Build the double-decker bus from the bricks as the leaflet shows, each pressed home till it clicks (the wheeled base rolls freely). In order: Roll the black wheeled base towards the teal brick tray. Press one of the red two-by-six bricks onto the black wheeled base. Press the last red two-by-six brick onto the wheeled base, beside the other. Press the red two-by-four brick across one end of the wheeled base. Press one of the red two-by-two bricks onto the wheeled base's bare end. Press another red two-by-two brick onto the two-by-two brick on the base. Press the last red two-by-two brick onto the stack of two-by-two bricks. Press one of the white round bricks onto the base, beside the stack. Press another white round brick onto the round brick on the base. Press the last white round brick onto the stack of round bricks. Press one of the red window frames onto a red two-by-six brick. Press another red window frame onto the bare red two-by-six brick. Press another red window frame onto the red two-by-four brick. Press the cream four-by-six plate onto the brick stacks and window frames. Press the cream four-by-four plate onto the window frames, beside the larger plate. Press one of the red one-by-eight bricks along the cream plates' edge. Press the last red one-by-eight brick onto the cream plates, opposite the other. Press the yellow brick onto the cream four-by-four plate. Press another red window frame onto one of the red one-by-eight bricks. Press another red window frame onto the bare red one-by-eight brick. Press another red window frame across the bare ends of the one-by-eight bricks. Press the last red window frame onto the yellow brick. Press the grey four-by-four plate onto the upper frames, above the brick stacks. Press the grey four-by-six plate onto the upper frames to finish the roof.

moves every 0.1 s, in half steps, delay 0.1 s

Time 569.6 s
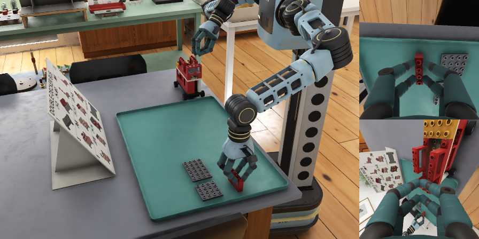C531 R517637612444570456570568521000t519497631i519507631m481507631r481496631e539619711 L539674462501600500406501466009t518512629i519487630m481488631r481513630e604589491

R502512505
R501510503
R501508503
R502506501
R502506501
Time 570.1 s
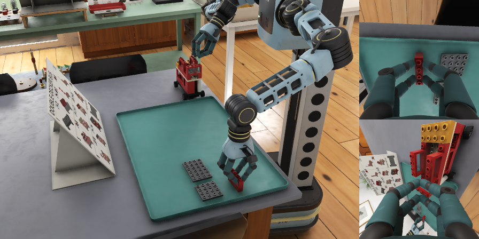C531 R516639613442570458569570521000t519497631i519507631m481507631r481496631e539620711 L539673462501600500406501466009t518512629i519487630m481488631r481513630e604589491

R501506503
R501506503
R501504503 Lt500480490m500534477
R501504503
R502506501
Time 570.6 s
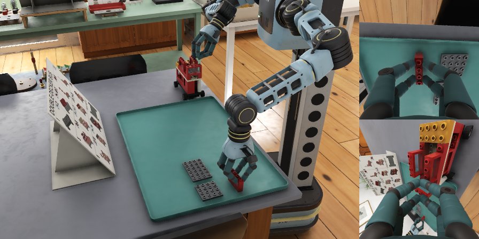C531 R516640613442570458569569521000t519497631i519507631m481507631r481496631e540620711 L539674462501600500406501466009t518512629i519487630m481488631r481513630e604589491

hold
R502506501
hold
hold
R501500503i500481490
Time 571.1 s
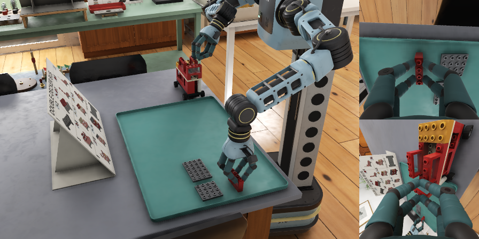C531 R516641613442570458569570521000t519496631i519507631m481507631r481496631e540621711 L539673462501600500406501466009t518512629i519487630m481488631r481513630e604589491

hold
hold
hold
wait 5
R502502501
hold
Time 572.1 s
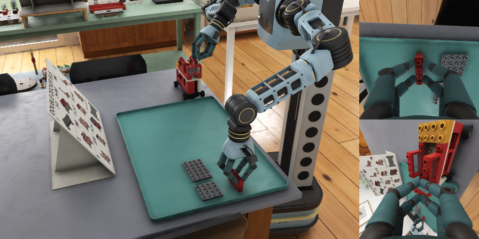C531 R516641613442570458569569521000t519496631i519507631m481507631r481496631e540621711 L539674462501600500406501466009t518512629i519487630m481488631r481513630e604589491

R501504503
hold
R501502503
hold
hold
